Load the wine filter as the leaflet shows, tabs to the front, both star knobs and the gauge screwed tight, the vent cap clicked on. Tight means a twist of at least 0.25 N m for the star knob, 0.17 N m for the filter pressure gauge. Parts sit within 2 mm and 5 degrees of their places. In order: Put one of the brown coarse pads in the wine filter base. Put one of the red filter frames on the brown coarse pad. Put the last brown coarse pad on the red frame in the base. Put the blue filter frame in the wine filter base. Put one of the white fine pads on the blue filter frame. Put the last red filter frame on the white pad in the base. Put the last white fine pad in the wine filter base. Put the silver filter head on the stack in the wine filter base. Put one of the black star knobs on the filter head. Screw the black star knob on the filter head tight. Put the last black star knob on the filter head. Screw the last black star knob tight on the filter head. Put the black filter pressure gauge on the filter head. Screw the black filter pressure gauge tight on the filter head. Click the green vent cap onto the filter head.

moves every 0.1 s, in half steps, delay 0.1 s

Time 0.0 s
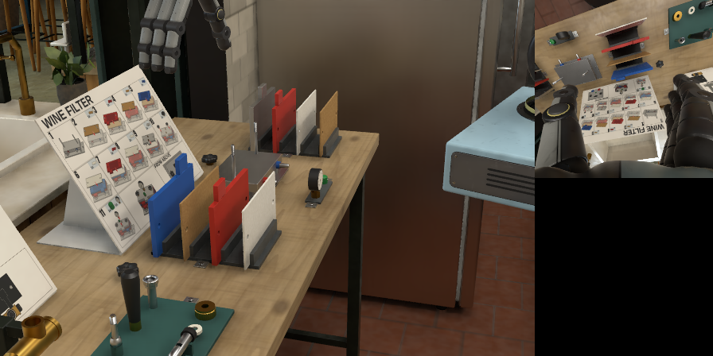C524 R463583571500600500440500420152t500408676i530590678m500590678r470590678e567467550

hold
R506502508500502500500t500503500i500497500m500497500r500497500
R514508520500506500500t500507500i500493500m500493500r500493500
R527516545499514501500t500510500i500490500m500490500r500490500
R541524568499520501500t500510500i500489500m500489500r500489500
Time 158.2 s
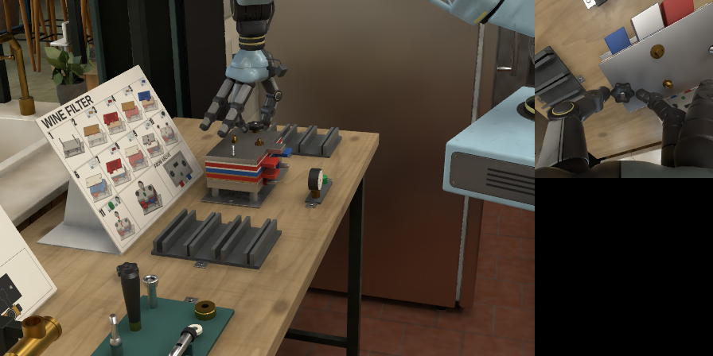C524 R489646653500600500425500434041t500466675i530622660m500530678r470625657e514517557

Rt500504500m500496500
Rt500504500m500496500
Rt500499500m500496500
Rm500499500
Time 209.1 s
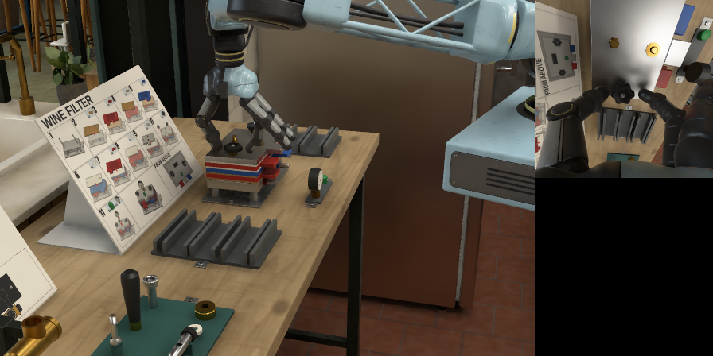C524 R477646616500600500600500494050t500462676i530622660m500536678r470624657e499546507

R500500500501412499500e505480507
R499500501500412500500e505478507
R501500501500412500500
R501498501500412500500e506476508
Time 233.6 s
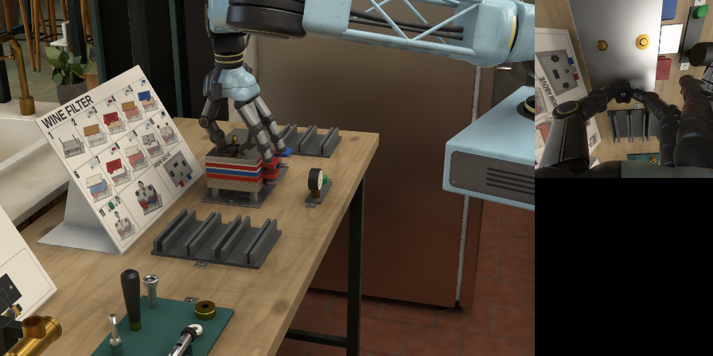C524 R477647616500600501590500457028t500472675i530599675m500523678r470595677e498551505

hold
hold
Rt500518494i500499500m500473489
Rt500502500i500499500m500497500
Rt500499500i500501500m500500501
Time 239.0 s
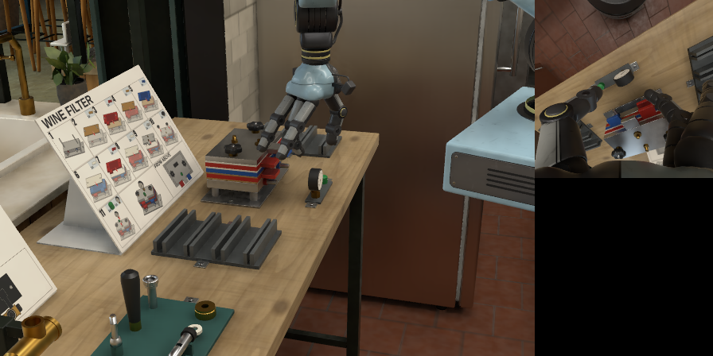C524 R522647613499600500434500425072t500451676i530624657m500546678r470624657e533488540

R500526500500432500500
R500526500500456500500
R500524500
R501520499e501504523
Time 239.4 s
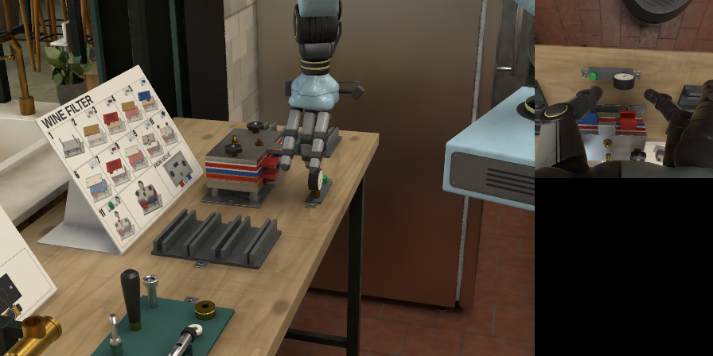C524 R522652613500600500470500405072t500451676i530624657m500546678r470624657e534488548

R500514500e506500524
R500508500e508498518
R500502500500500500500
hold
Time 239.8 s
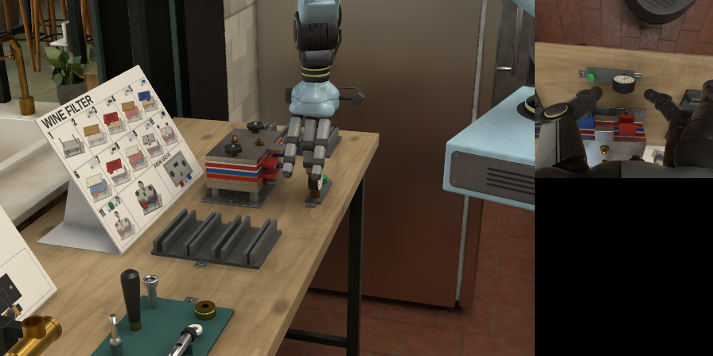C524 R522655613500600500470500405072t500451676i530624657m500546678r470624657e535489551

hold
hold
R500510500
R500520500500502500500e500506524
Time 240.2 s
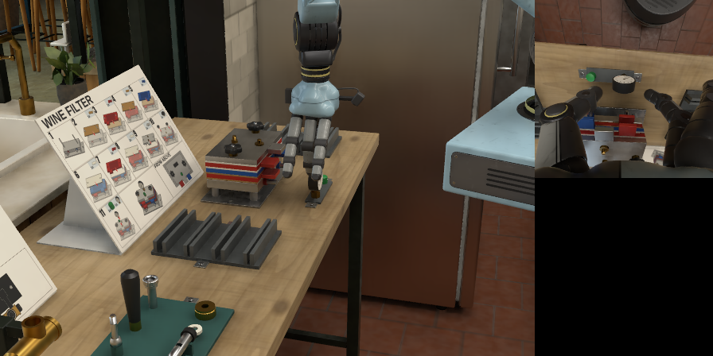C524 R522655613500600500470500405072t500451676i530624657m500546678r470624657e535489552

R501530501e505508539
R503532503500502500500e508508545
R503532500e507510541
R499526499e506508535
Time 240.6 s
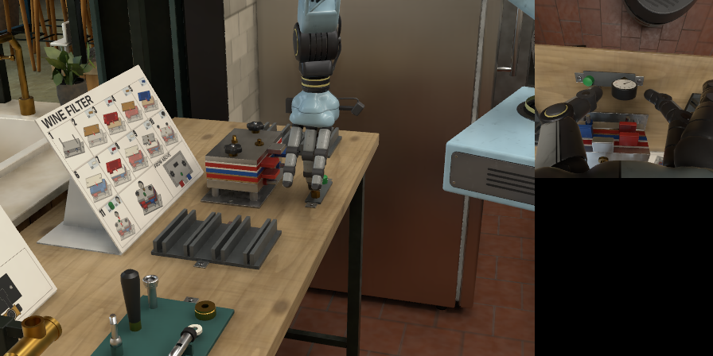C524 R522662613500600500469500405072t500451676i530624657m500546678r470624657e536491559

R499520499
R500514500
R500508500
hold
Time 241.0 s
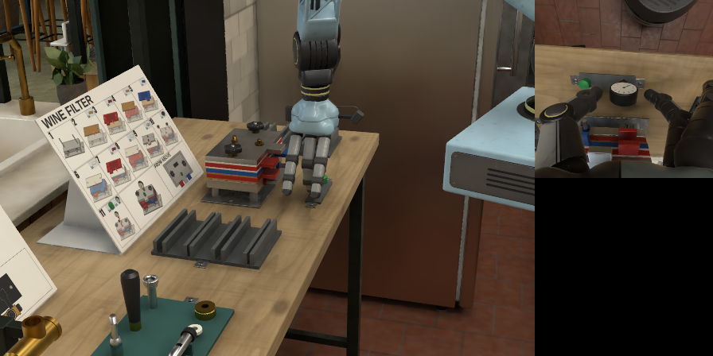C524 R522665613500600500469500405072t500451676i530624657m500546678r470624657e536492563

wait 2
Rt500502500m500498500
Rt500505500m500495500
hold
Rt500505500m500495500
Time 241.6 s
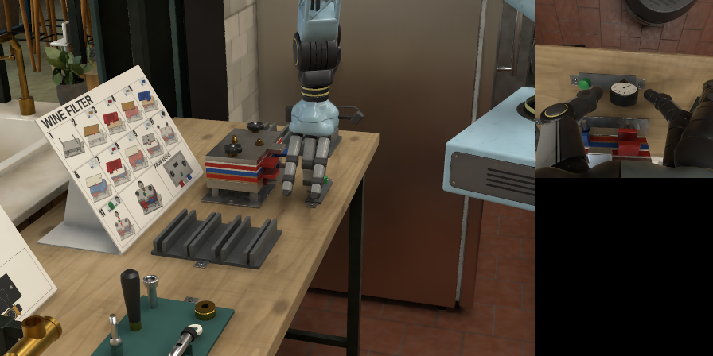C524 R522665613500600500469500405067t500453676i530624657m500544678r470624657e536492563

Rt500505500m500495500
Rt500505500m500495500
Rt500505500m500495500
Rt500505500m500495500
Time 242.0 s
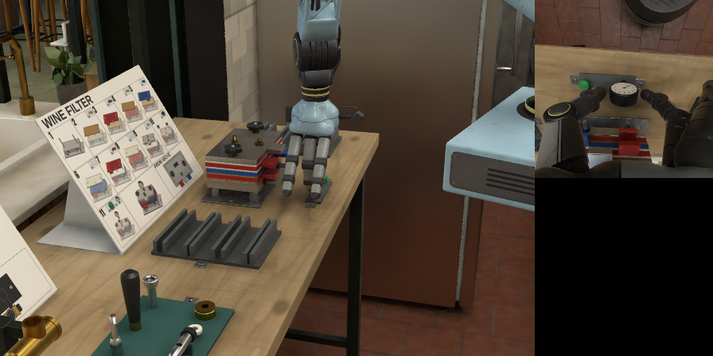C524 R522665613500600500469500405057t500458676i530624657m500538678r470624657e536492563

Rt500506500m500495500
Rt500506500m500495500
Rt500506500m500495500
Rt500502499m500498499
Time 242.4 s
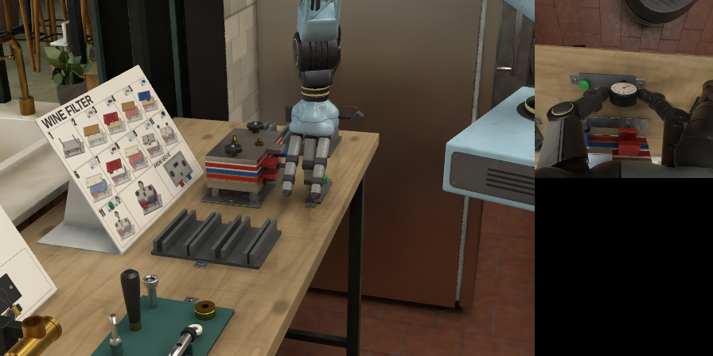C524 R522665613500600500469500405047t500464676i530624657m500534678r470624657e536492563

Rt500512496i500497503m500481494r500497503
Rt500523492i500493506m500463486r500494505
Rt500532488i500493506m500453478r500493506
Ri500492506r500492506
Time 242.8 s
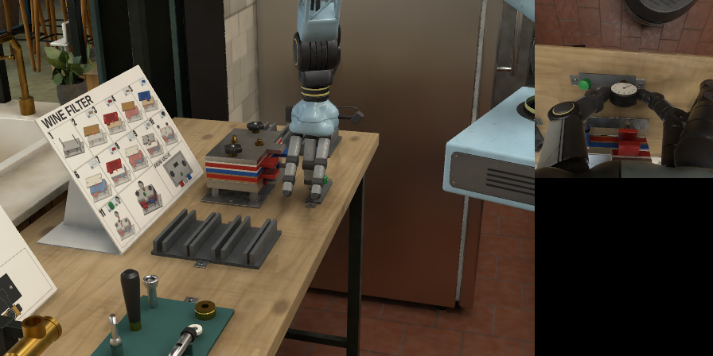C524 R522665613500600500469500405043t500465675i530619662m500532678r470619661e536492563

Rt500532488i500492506r500492506
Ri500492506m500454479r500492506
Ri500492505r500492505
Ri500492505r500492505
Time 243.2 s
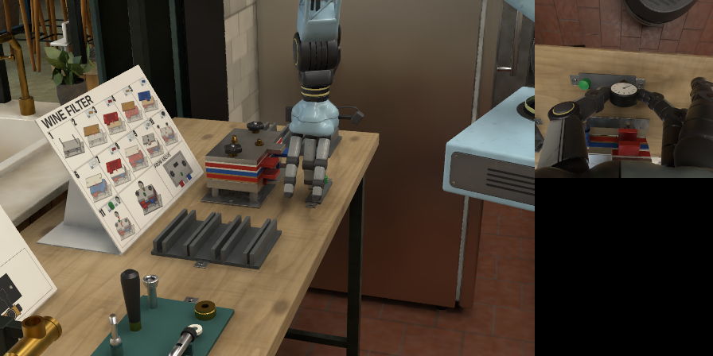C524 R522665613500600500469500405042t500466675i530610668m500532677r470610668e536492563

R500496500i500492505r500492505
R500490500i500492505r500492505
R500474500i500492504r500492505
R500454500
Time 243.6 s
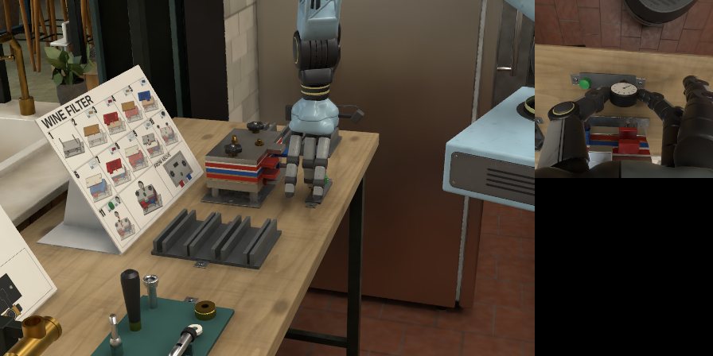C524 R522663613500600500469500405042t500466675i530601674m500532677r470601674e537491562

R497430500
R495410503500502500500i500496501r500499500
R482400511
R466400520e525464448
